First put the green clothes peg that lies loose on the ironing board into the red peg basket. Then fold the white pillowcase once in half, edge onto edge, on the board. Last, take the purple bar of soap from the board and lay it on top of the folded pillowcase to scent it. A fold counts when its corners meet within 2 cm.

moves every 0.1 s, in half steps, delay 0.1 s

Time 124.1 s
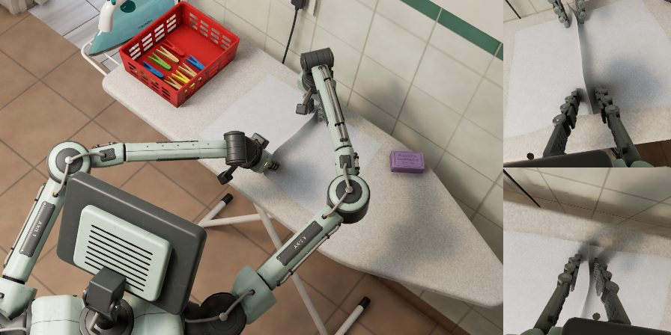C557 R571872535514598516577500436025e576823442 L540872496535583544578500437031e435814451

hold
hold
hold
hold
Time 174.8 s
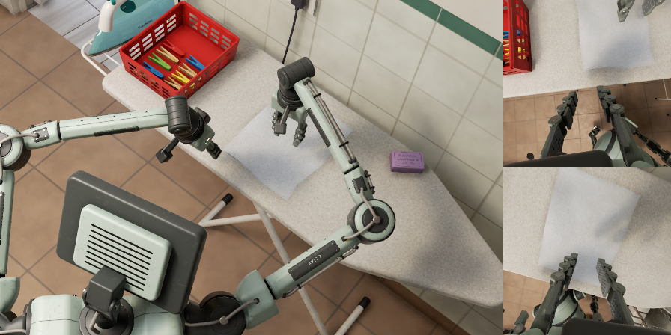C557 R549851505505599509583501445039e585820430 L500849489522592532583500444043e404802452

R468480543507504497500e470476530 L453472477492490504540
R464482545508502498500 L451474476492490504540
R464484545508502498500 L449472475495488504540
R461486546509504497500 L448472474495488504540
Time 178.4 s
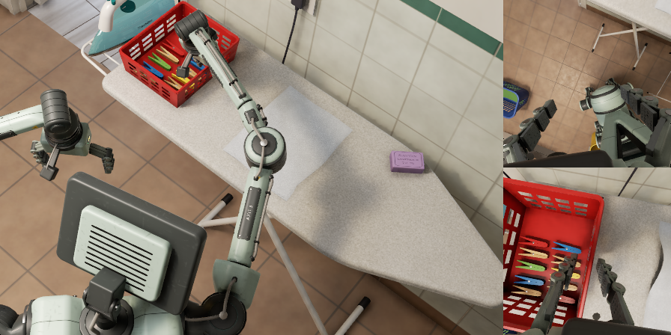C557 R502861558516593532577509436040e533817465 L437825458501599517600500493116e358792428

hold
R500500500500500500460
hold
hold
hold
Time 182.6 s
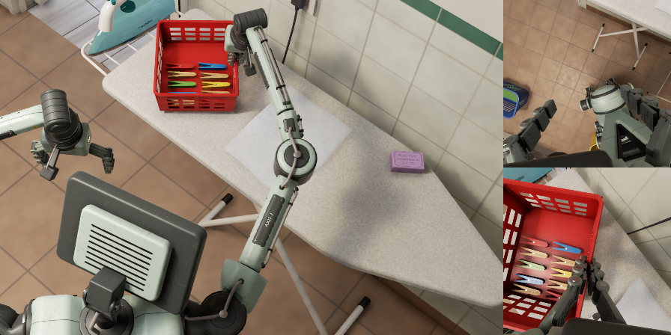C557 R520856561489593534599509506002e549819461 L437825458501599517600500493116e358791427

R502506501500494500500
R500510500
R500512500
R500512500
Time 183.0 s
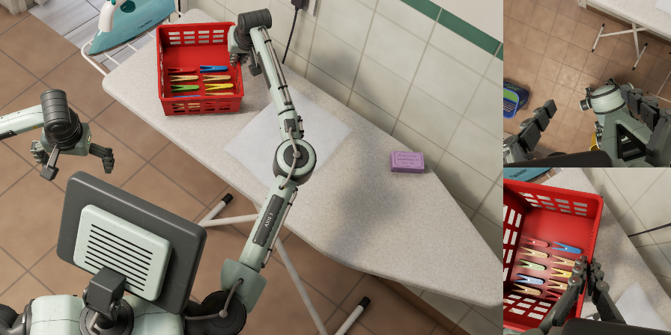C557 R520858562489593534599508510002e549821461 L437825458501599517600500493116e358791427

R500512500
R498510499
R501508498
R501504498
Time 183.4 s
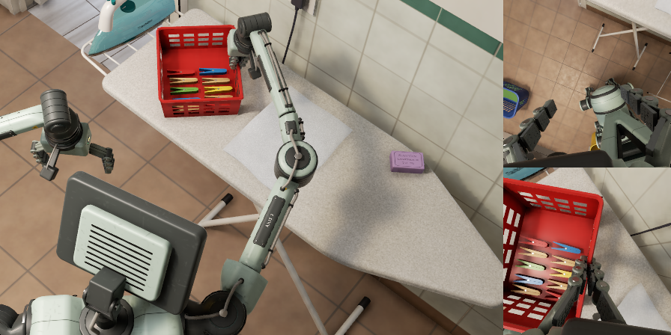C557 R520861562488593534599509509002e550822461 L437825458501599517600500493116e358791427

R500502500
hold
hold
R500502500500498500529
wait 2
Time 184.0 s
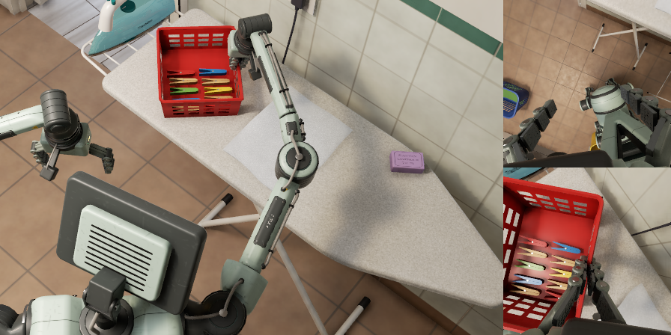C557 R520861562488593534599509510005e550822461 L437825458501599517600500493116e358791427

hold
hold
R500500500
hold
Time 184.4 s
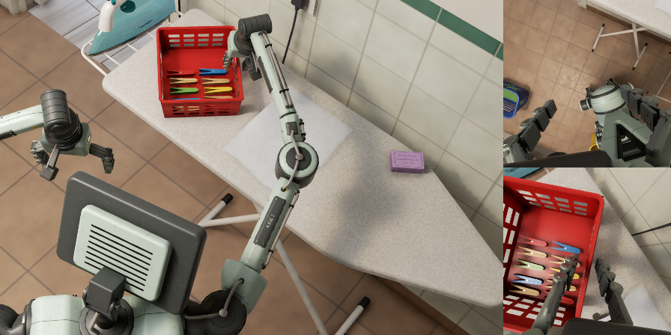C557 R520861562488593534599509510035e550822461 L437825458501599517600500493116e358791427

hold
R502482494
R504466488
R505460486
R505462486
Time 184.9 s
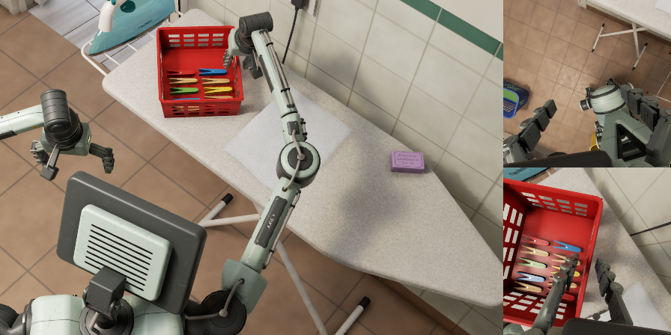C557 R520857560488593534599509510035e551820460 L437825457501599517600500493116e358791427

R506462487
R506464487
R503478492
R499494497
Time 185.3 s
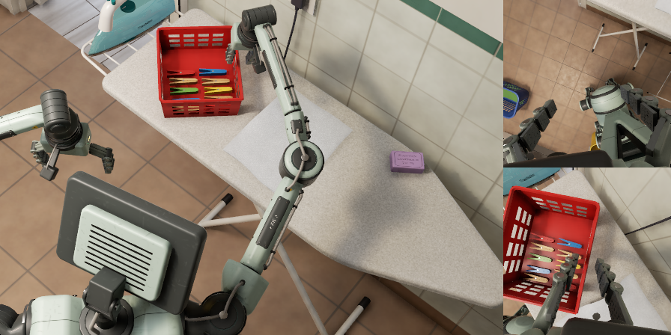C557 R522848557488593534599509510035e552817458 L437825458501599517600500493116e358791427

hold
hold
R515496493498508499540
R531492487497516498540
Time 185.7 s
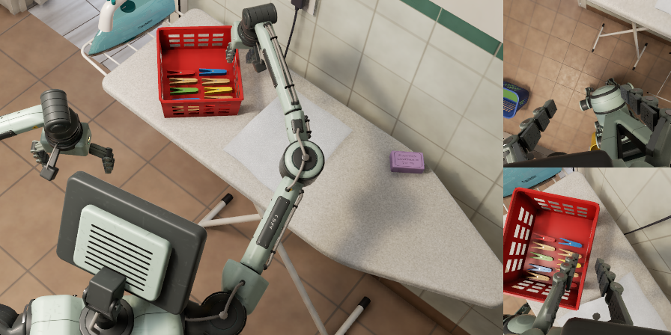C557 R522848557488593534599509509035e553817458 L437825458501599517600500493116e358791427

R539490483497520498540
R538490480497520498540e521488483
R541490480497520498540
R544492479497522498540
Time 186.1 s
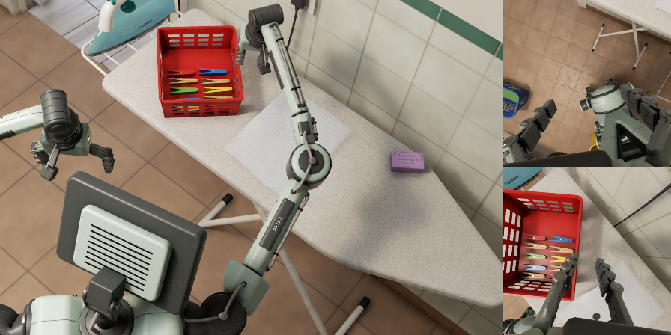C557 R530846553495594533600507494047e557815455 L437825458501599517600500493116e358791427

R548492477496524499531
R550494476496526499500
R551494475497526498500
R553494473495526497500
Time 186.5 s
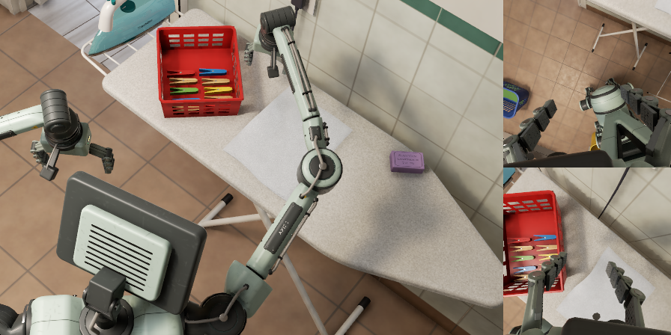C557 R541845548502595531597506475085e563814451 L437825458501599517600500493116e358791427

R557496471494528498500
R558500469496528499500e523494477
R560502469496528499500
R560500469496530502500
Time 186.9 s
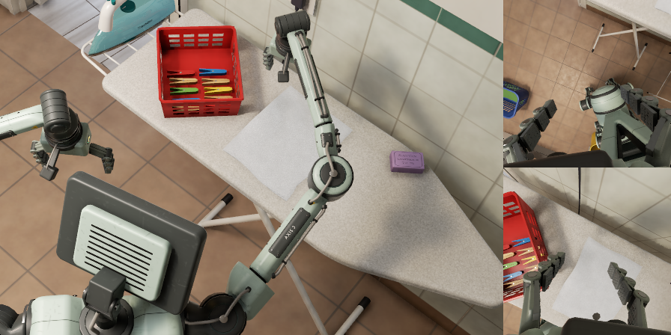C557 R554844541509596526589504455085e568814446 L437825458501599517600500493116e358792427

R560502466496530502500
R564504464496530502500
R567504463496530502500
R567506463496530502500
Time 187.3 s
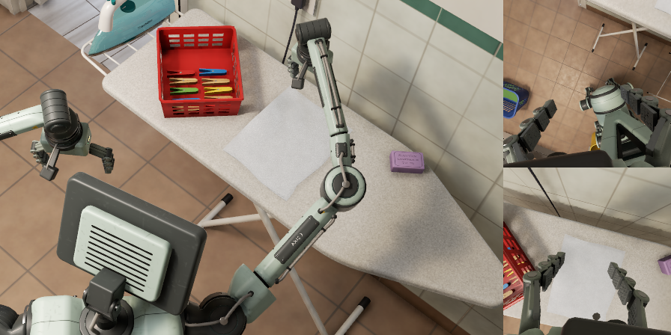C557 R568845533513597521576504435085e574815441 L437825458501599517600500493116e358792427

R565508462496530502500e524502475
R565508462496530502500
R565508462494530501500
R564512464494530501500
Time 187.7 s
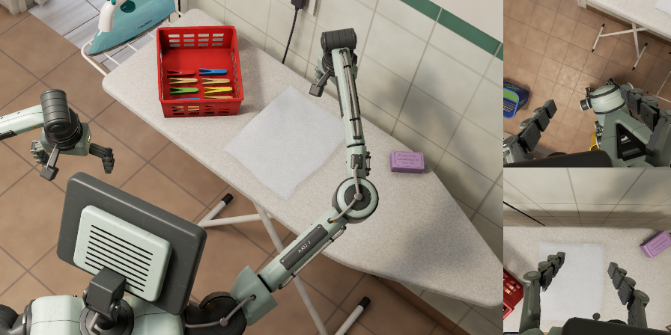C557 R583846525515598515559504419085e580817435 L437825457501599517600500493116e358792427

R564512464496530502500
R565512462496528502500
R560510466497528501500
R559512468497528501500
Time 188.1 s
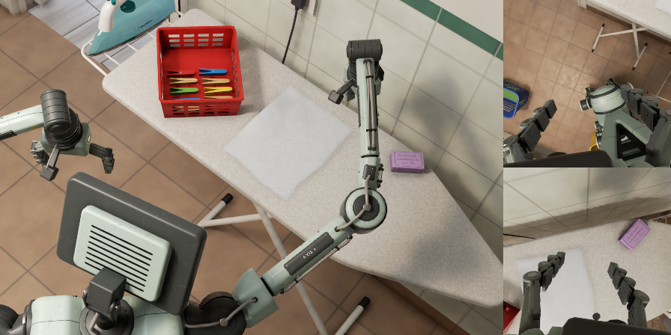C557 R597849516516598509539502408085e583819431 L437825458501599517600500493116e358792427

R557512467496526502500e513502482
R557514467498524503500
R553518469499524502500
R552526470499522502500
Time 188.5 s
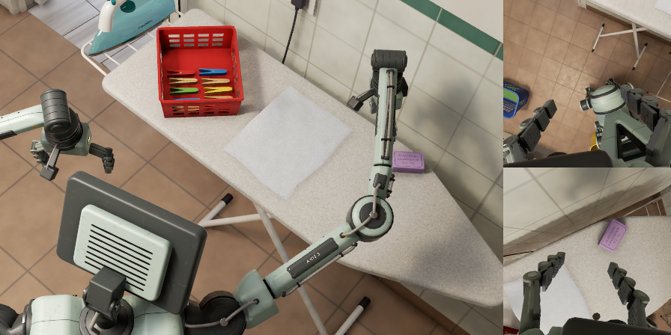C557 R610852509515599504519501402085e587821427 L437825457501599517600500493116e358791427

R550526474499520502500
R548524472499520502500
R543524474502518501500
R538522477502516501500
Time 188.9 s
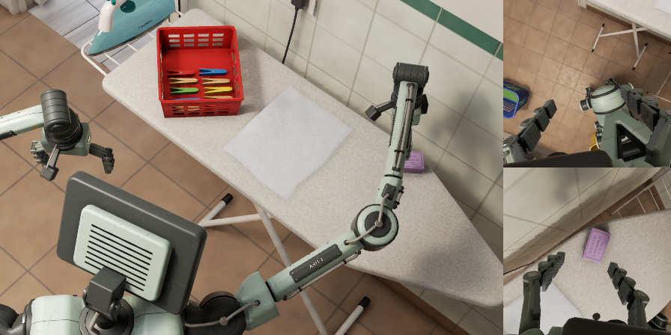C557 R621857503514599501503500400085e589824424 L437825458501599517600500493116e358791427

R522514486500510500500
hold
hold
hold
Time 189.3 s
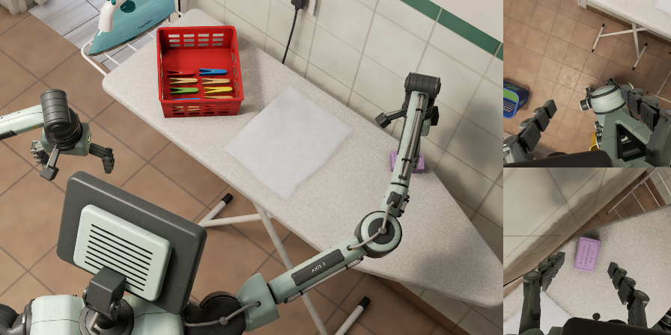C557 R625860500514599500497501400085e590825423 L437825458501599517600500493116e358791427

R502508501 L500500500
R503520502
R503528502
R503530502
